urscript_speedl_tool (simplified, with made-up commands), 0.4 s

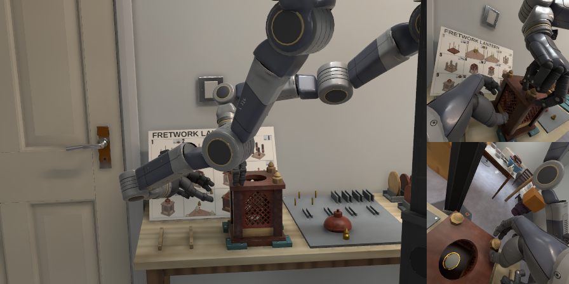R 54 396 1353, 0 100 0, 6 0 -100, 34, tips 15 22 124, 24 71 125, 6 71 125, -10 40 66, -21 39 59. L -26 437 1369, 86 49 13, 3 22 -98, 51, tips 15 -14 125, 24 -80 126, 6 -80 126, -10 -40 66, -21 -39 59. Base. Camera 581, -1 21 98, 100 3 0

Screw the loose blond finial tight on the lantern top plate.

right: speedl(in_tool([-0.002, -0.001, 0.000, 0.00, 0.00, 0.00]), a=5)
right: rq_move(192)
right: set_thumb([0.000, 0.012, 0.000])
right: set_index([0.000, -0.017, 0.000])
right: set_middle([0.000, -0.015, 0.000])
right: set_ring([0.000, 0.000, 0.000])
right: set_little([0.000, 0.000, 0.000])
left: speedl(in_tool([-0.001, 0.000, -0.001, 0.00, 0.00, 0.00]), a=5)
left: rq_move(119)
left: set_thumb([0.000, 0.000, 0.000])
left: set_index([0.000, 0.000, 0.000])
left: set_middle([0.000, 0.000, 0.000])
left: set_ring([0.000, 0.000, 0.000])
left: set_little([0.000, 0.000, 0.000])
set_base([0.000, 0.000, 0.000])
